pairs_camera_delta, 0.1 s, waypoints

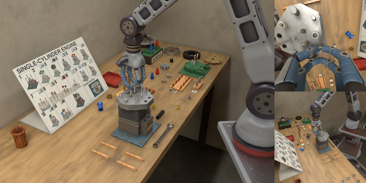R -16 -30 1162, 0 85 52, -78 -33 54, 6, tips 18 -11 143, 18 11 144, -18 4 143, -18 -5 143. Base. Camera 761, 0 -86 -52

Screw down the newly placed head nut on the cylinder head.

position x=-1 y=-1 z=+0 rotation rx=-0.4 ry=-1.2 rz=-1.0 grip=-6 thumb thumb_x=+0 thumb_y=-1 thumb_z=+0 index index_x=+0 index_y=+0 index_z=+1 middle middle_x=+0 middle_y=-1 middle_z=+0 ring ring_x=+0 ring_y=+1 ring_z=+0 | base forward=+0 left=+0 turn_left=+0.0
